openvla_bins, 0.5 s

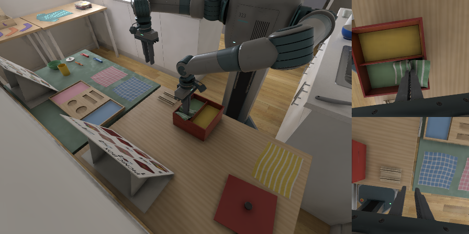R -146 -316 946, 3 66 75, -79 -44 42, 25. L 53 -30 864, 3 66 75, -60 61 -52, 3. Base. Camera 722, -3 -66 -75

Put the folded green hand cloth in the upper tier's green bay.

128 128 128 128 128 128 51 137 122 139 128 128 128 7 128 128 128
